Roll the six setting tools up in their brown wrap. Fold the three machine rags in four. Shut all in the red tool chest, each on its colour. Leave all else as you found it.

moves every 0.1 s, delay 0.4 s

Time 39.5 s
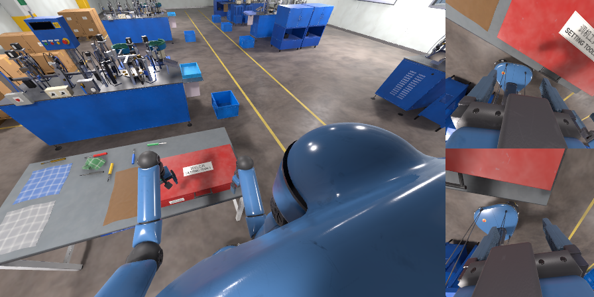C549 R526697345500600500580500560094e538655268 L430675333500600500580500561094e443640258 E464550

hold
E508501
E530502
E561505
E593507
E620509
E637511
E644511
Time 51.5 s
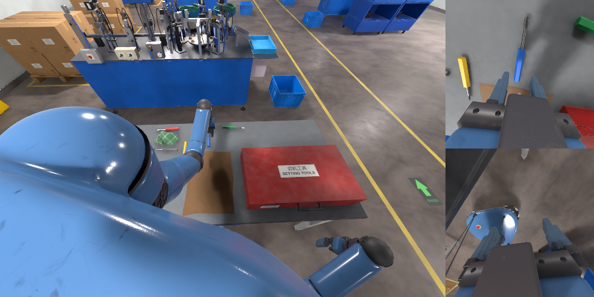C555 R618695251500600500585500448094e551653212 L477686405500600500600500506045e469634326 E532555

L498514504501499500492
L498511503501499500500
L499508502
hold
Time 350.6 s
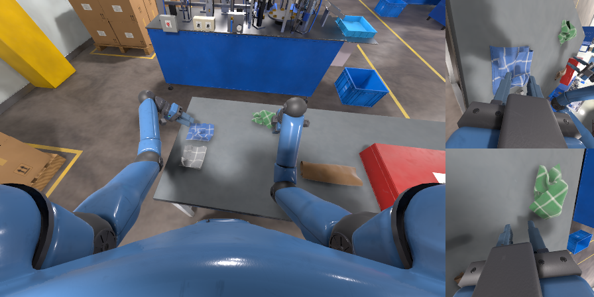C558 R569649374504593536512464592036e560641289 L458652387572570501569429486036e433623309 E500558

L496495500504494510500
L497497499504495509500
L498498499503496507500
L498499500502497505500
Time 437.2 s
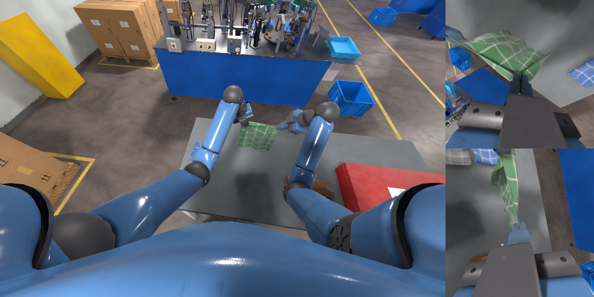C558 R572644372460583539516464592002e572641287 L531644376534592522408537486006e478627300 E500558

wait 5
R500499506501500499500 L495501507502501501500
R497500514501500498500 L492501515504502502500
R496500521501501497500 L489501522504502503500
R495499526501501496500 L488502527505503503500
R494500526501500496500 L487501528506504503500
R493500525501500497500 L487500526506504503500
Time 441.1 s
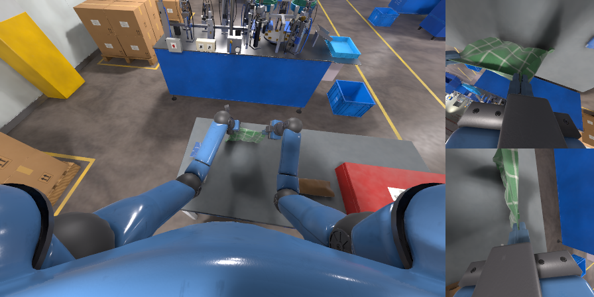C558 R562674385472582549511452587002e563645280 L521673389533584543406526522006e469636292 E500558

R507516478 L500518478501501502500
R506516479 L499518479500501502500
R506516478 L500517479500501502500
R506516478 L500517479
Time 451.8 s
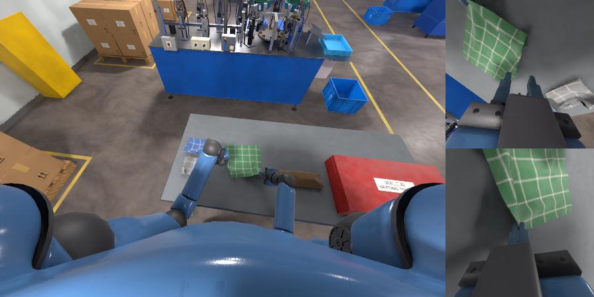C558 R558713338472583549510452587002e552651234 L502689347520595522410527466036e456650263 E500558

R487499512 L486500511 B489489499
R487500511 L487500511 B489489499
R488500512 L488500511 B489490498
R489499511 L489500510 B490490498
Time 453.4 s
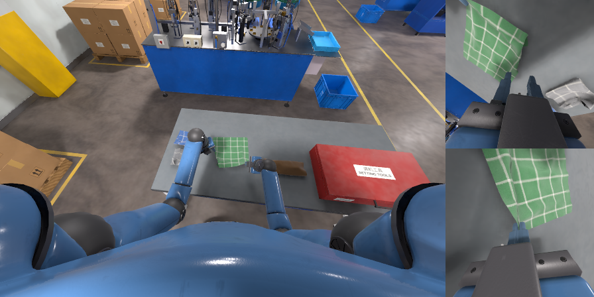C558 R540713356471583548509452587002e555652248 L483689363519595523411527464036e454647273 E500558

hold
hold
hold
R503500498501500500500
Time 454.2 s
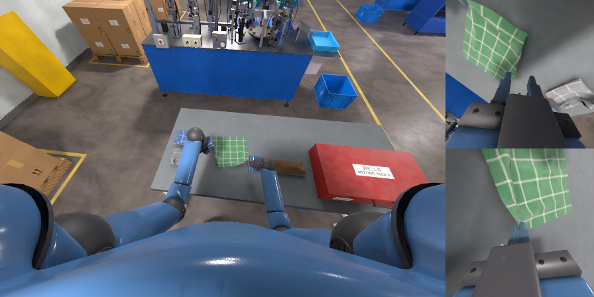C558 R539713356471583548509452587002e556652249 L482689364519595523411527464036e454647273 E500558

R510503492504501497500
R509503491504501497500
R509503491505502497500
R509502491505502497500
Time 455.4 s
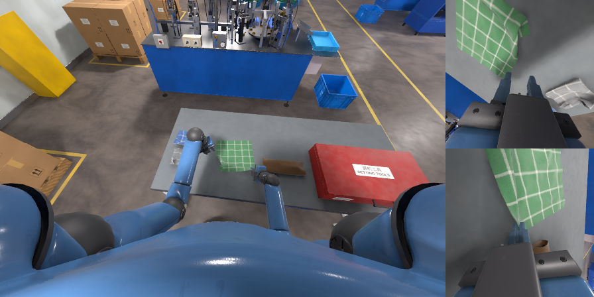C558 R549716347482576562508438578002e555651234 L482689364519595523411527464036e454647273 E500558

L503508488498505505500
L505513484498507507500
L505517482498508509500
L506519483497508510500
L506519485496509510500
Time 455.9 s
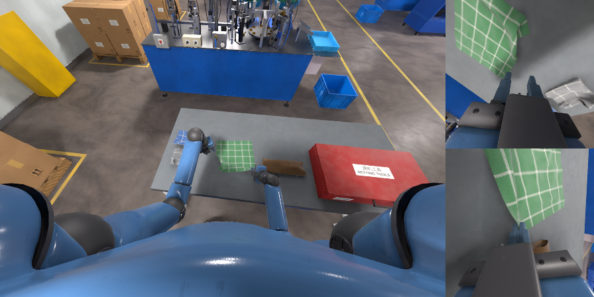C558 R549716347482576562508438578002e555651233 L482690363518596523410525465036e454647273 E500558

L506520487497509510500
L507521489497509510500
L508522492497508509500
L508521495497507508500
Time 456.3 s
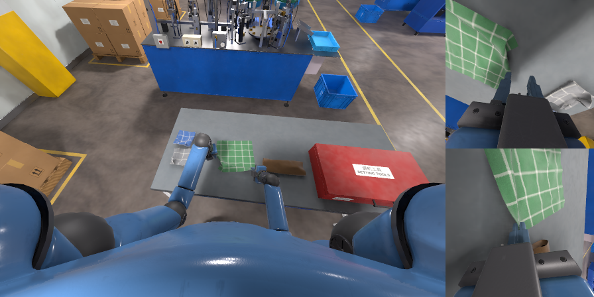C558 R549716347482576562508438578002e555651233 L485697355507598517404512475036e456648270 E500558

L508520497497506507500
L508519498498505506500
L506515498498503504500
L504510498499502503500
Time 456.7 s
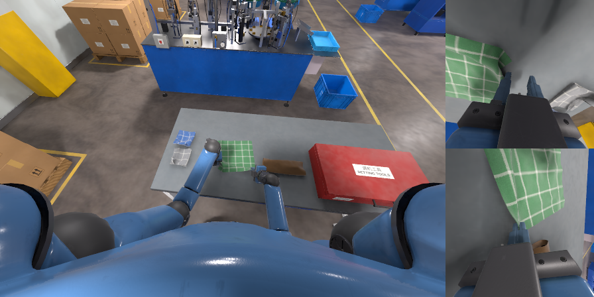C558 R549716347482576562508438578002e555651233 L488707350494599512401496489036e459648270 E500558

L502505499
hold
hold
hold
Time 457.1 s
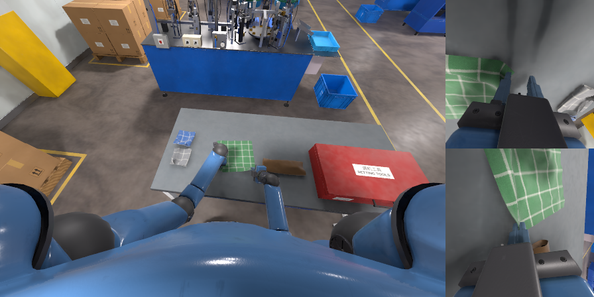C558 R549716347482576562508438578002e555651233 L491715349486599508401486496036e463646274 E500558

hold
L500500500
L500501500
hold
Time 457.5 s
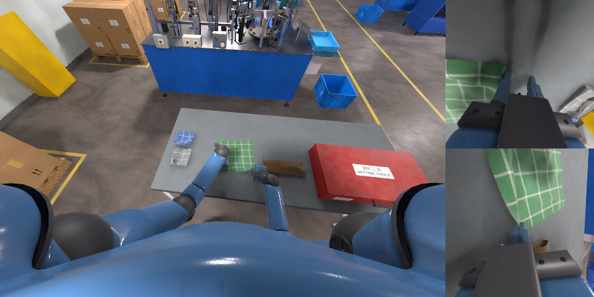C558 R549716347482576562508438578002e555651233 L491717349485598509401485497036e464646274 E500558

L499501500
L499501500
L500502500
L499501498
L498501495
L498501493
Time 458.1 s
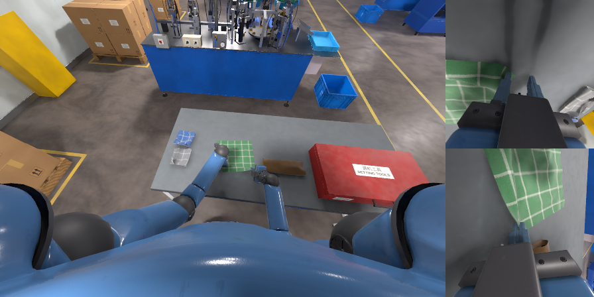C558 R549716347482576562508438578002e555651233 L491717349485598509401485497036e464646274 E500558

L497501492
L496502491
L496502491
L497502490
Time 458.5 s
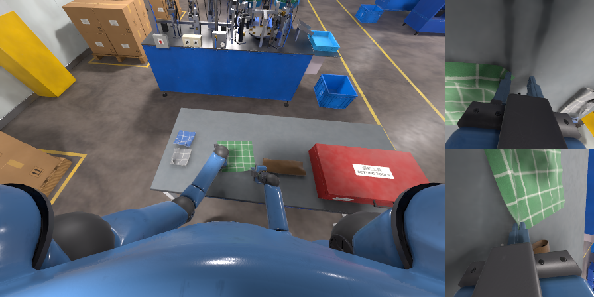C558 R549716347482576562508438578002e555651233 L491718348485598509401485497036e463646273 E500558

L496502490
L496502490
L496502491
L496502493
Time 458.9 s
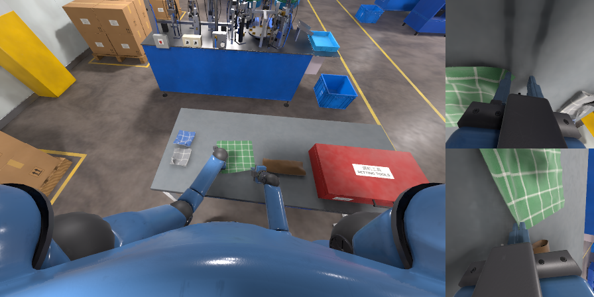C558 R549716347482576562508438578002e555651234 L489718345485598509401485497036e461647270 E500558

L497502495
hold
hold
hold
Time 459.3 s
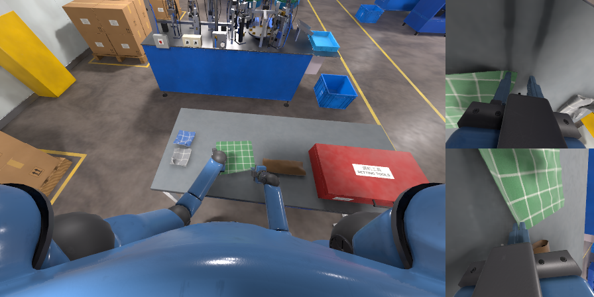C558 R549716347482576562508438578002e555651233 L488718341485598509401486497037e460649266 E500558

R501499500500500500517
hold
hold
hold
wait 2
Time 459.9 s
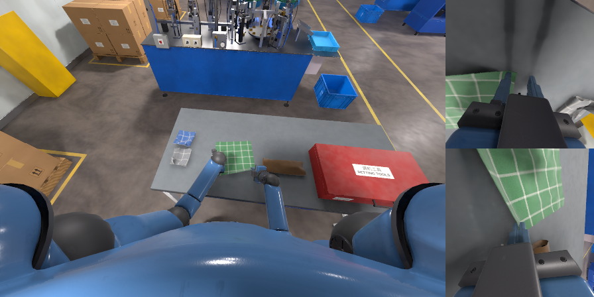C558 R549716347482576562507438578002e555651233 L488718340485599509401486497037e459649265 E500558

hold
hold
hold
R502492492 L499494499
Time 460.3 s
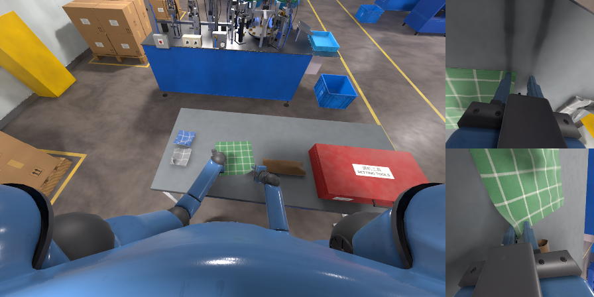C558 R549716347482576562507438578019e555651234 L488718340485598509401485497036e459649265 E500558

R504484485500500501506 L499486499
R504482486498503502500 L500484499500498500500
R503482492496507503504 L500486500500496499500
R501485498495511505500 L500489502500493498500
R500488502494514507505 L501492503500491497500
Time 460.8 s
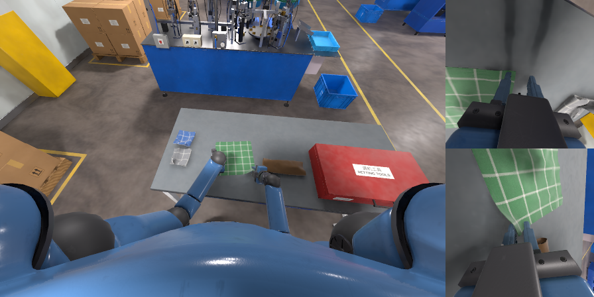C558 R550713345482576562508438578019e555651231 L488716339485598509401485497036e459649264 E500558

R499489505493515507500 L502494504500491497500
R499489506492514507500 L501495505500491497500
R500490506492514508500 L501495505501491497500
R499491506493515508503 L501496505501491497500
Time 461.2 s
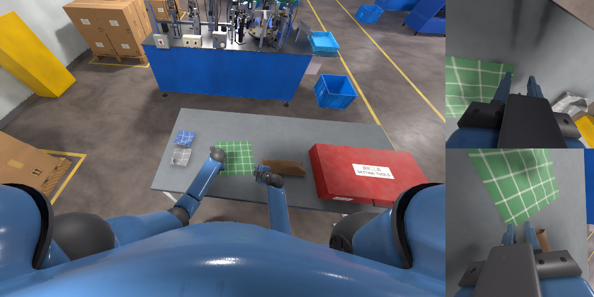C558 R551706342485579560522444580023e555650228 L488710340486599508401487489036e459649265 E500558

R498492506493515507500 L501497507500491497500
R498493507493514507500 L501497508500491497500
R498494508493514507500 L501497508500491498500
R498496507492514507500 L501497508501491498500
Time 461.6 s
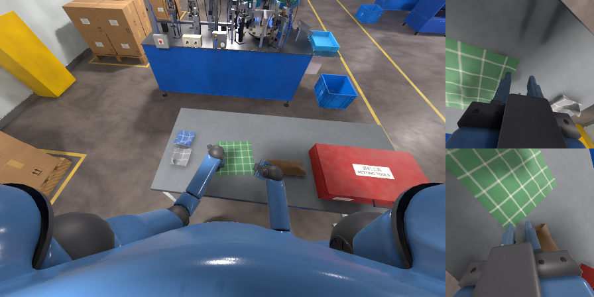C558 R551702344488584553546457578027e556651233 L488708342490599507403492475036e459649266 E500558

R498497507492514507500 L501498507501492497500
R499498506493515507504 L501498506500492497500
R499498506494515506500 L501499506500491498500
R499499506495515506500 L501500505500491498500
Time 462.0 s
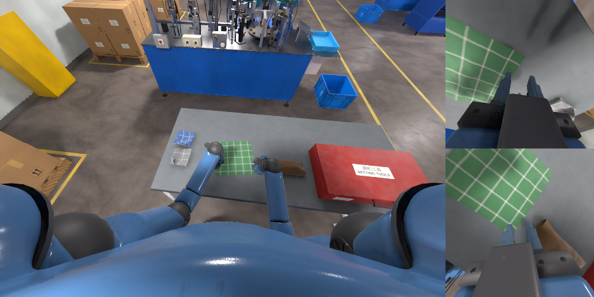C558 R550699348490588546566471569027e556652240 L489707345493600506408496462036e459648269 E500558

R500500507495516505500 L501500505500491498500
R501500507496517503500 L501499506500491499500
R501500507496517503500 L501500506499492500500
R501501507496517503500 L502500506499492500500
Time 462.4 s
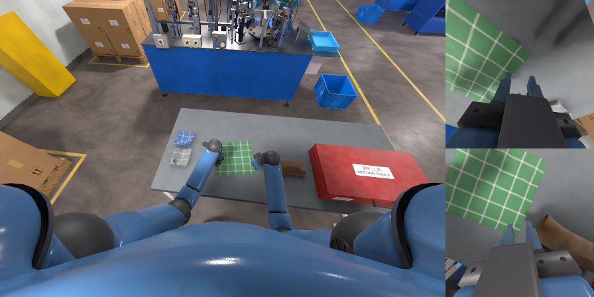C558 R549698350491592538583486554031e556652248 L489707348496600506414500450036e460647271 E500558

R501501507496517503500 L502500506499491499500
R500501507496517503505 L502499506499491499500
R500501507496517503500 L501500506499492499500
R500501506496517503503 L501500506499492499500
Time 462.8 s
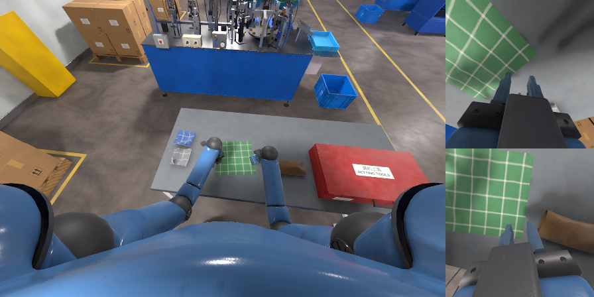C558 R549698353495594534595494531031e556652253 L490707351497600504421500439036e460646274 E500558

R500501506497517503500 L502499506499491499500
R501501507497516503500 L502499505499491500500
R501501507496516504500 L501500505500492500500
R500502506496517504500 L502500505500492499500
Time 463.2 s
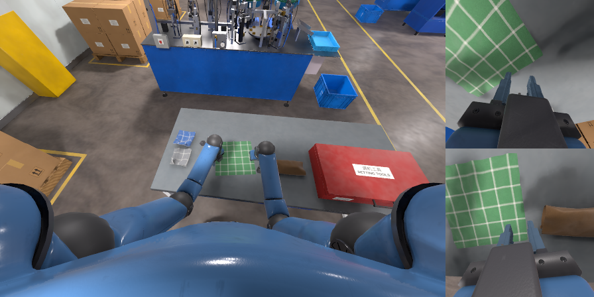C558 R549699356499596529600499505036e555651260 L491707354498600503430500429036e462645278 E500558

R500501506496517503500 L502500505499491499500
R500501506496517503500 L501500506499491499500
R500502506496517503504 L501499506499492499500
R499502506496517503500 L502499505499492499500
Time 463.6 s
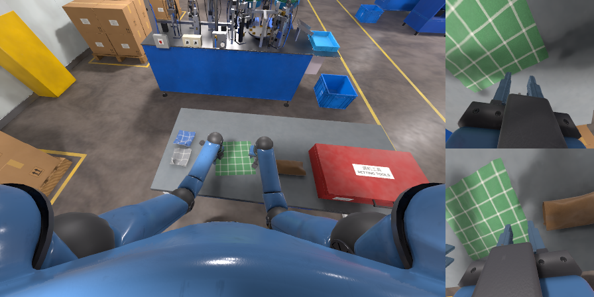C558 R549700360501597523598504479034e555650266 L491707356498600502440500420036e463643281 E500558

R499502505497517503500 L503500505499491500500
R500502504497517503500 L503500505500491500500
R501502504497517502497 L502500505500491500500
R500503505498517502500 L502501505500491500500
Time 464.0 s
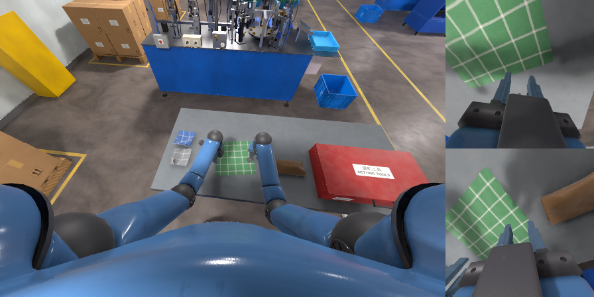C558 R549701362502599517588506453034e554648272 L492707359500600500451500413036e463641284 E500558

R500505505498517502500 L502502505500491500500
R500505506498518501507 L501503505500491500500
R500506505497518501500 L501503505500491500500
R500507505498517502500 L501503504500491500500
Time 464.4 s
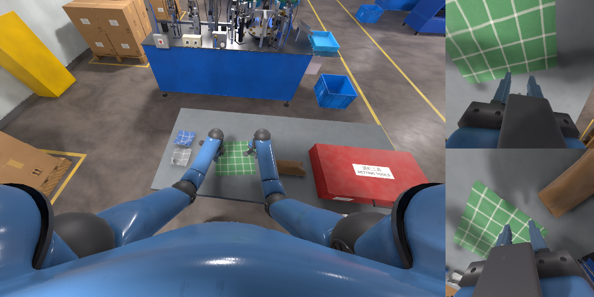C558 R549702365502599512572507431038e554646278 L493707361500600499464499407036e464640287 E500558

R500508504498517502500 L502504504500491500500
R500508504498517501500 L502504505501490500500
R500508504498517501500 L502504505501490500500
R500508504498517501500 L501504504500491500500
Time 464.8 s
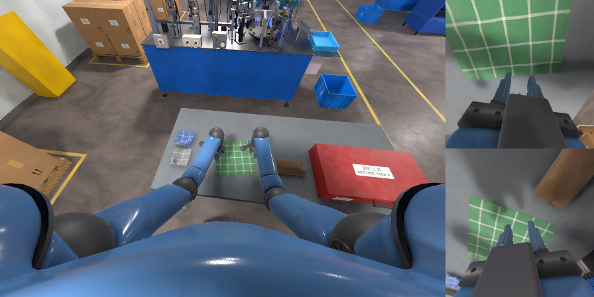C558 R549705367502600507550505414035e553644283 L494708364500600499478499402036e465638290 E500558

R500507504498516501500 L501504504500492499500
R499507503498514502500 L501504504500493499500
R499505502499511501500 L501503503500494500500
R500504501499508501500 L501502502500496500500
